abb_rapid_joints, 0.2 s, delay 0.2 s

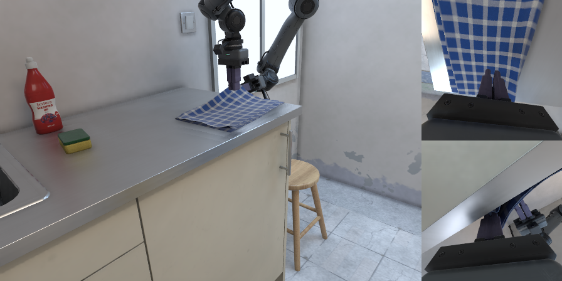R joints 10 13 -19 26 -68 47 -18, 368 -101 941, 53 85 -1, -78 49 40, 3. L joints 41 12 -76 80 -79 -47 25, 358 17 984, 0 0 -100, 85 -53 0, 8. Torso joints 714. Base. Camera 197 1016 1203, 23 -90 -38, -97 -22 -7
T_ROB_R: MoveAbsJ [9.8,13.1,-19.1,26.3,-68.2,47.1,-17.7], vmax, fine, tool0;
T_ROB_R: g_MoveTo 2.7;
T_ROB_L: MoveAbsJ [40.9,12.5,-76.1,79.9,-79.0,-46.5,24.7], vmax, fine, tool0;
T_ROB_L: g_MoveTo 7.9;
Set_torso [714.0];
Set_base [0.0,0.0,0.0];

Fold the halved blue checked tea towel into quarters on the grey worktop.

T_ROB_R: MoveAbsJ [9.9,13.1,-19.2,26.2,-68.1,47.2,-17.6], vmax, fine, tool0;
T_ROB_R: g_MoveTo 0.0;
T_ROB_L: MoveAbsJ [41.6,5.7,-87.8,78.3,-73.0,-45.6,32.6], vmax, fine, tool0;
T_ROB_L: g_MoveTo 9.0;
Set_base [-0.1,0.1,0.0];
